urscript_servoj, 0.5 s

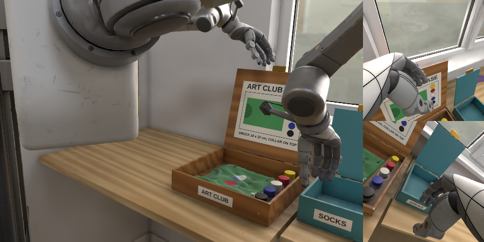R joints 103 41 -116 116 -139 48 -74, 542 -70 177, 0 0 -100, 95 30 0, 49, tips 13 18 134, 25 84 135, 7 83 135, -11 84 131. L joints 50 81 -42 123 60 -54 91, 666 292 421, 19 -54 -82, -95 -30 -3, 41, tips 14 -22 134, 24 -79 135, 7 -80 135, -11 -80 132. Torso joints 803. Base. Camera -4 -558 471, 39 89 -25, 92 -40 2
servoj([1.7914, 0.7181, -2.0301, 2.0330, -2.4216, 0.8457, -1.2867]) # right
rq_move(135) # right
set_thumb([0.013, 0.018, 0.134]) # right
set_index([0.025, 0.084, 0.135]) # right
set_middle([0.007, 0.083, 0.135]) # right
set_ring([-0.011, 0.084, 0.131]) # right
servoj([0.8695, 1.4078, -0.7295, 2.1397, 1.0479, -0.9450, 1.5939]) # left
rq_move(153) # left
set_thumb([0.014, -0.022, 0.134]) # left
set_index([0.024, -0.079, 0.135]) # left
set_middle([0.007, -0.080, 0.135]) # left
set_ring([-0.011, -0.080, 0.132]) # left
set_torso([0.803])
set_base([0.000, 0.000, 0.0000])

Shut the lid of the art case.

rq_move(134) # right
servoj([0.9399, 1.3595, -0.7095, 1.9786, 1.1250, -1.0518, 1.7427]) # left
set_base([0.000, 0.000, 0.0005])
